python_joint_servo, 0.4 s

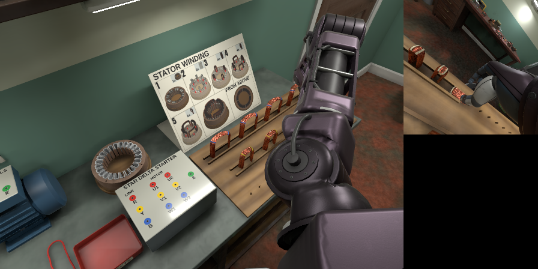R joints 56 120 -145 71 139 -64 148, -185 -537 74, 0 0 -100, -60 80 0, 19, tips 13 17 104, 13 61 105, 5 37 62, -9 33 55, -18 33 50. Torso joints 679. Base. Camera 210 4 674, 1 -67 -74, -100 3 -4
arm.servo_j([0.977, 2.092, -2.527, 1.232, 2.425, -1.114, 2.582])
arm.gripper.move(0.019)
arm.move_thumb(0.013, 0.017, 0.104)
arm.move_index(0.013, 0.061, 0.105)
arm.move_middle(0.005, 0.037, 0.062)
arm.move_ring(-0.009, 0.033, 0.055)
arm.move_little(-0.018, 0.033, 0.050)
torso.move(0.679)
base.move(0.000, 0.000, 0.000)

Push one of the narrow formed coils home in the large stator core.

arm.servo_j([1.168, 2.162, -2.522, 1.174, 2.255, -1.223, 2.694])
arm.move_thumb(0.013, 0.017, 0.105)
arm.move_index(0.012, 0.062, 0.105)
arm.move_middle(0.005, 0.037, 0.063)
arm.move_little(-0.018, 0.033, 0.049)
torso.move(0.676)
